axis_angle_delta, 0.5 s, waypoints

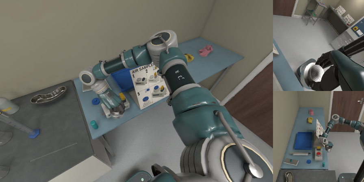R 447 -125 1014, -1 0 -100, -92 -40 1, 46, tips 16 14 124, 24 74 125, 7 76 125, -10 43 56, -22 42 51. Base. Camera 120 -45 1533, 55 -35 -76, -53 -85 0

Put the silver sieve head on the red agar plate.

position: 11.5 2.3 -3.4; rotation: 0.01 -0.24 -0.97 3.2; gripper: 3.1; thumb: 0.3 3.2 -0.8; index: -0.2 -1.8 -0.4; middle: 0.0 -1.5 -0.4; ring: 0.0 -0.1 0.0; little: 0.1 -0.1 0.1
